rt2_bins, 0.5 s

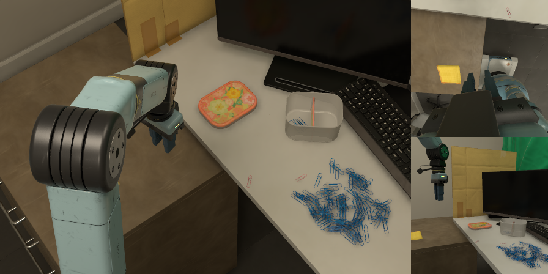R 516 340 972, 0 0 -100, 28 -96 0, 25. Camera 123 -431 2281, 30 46 -83, 81 -59 -3

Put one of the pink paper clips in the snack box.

0 189 91 72 129 129 168 188
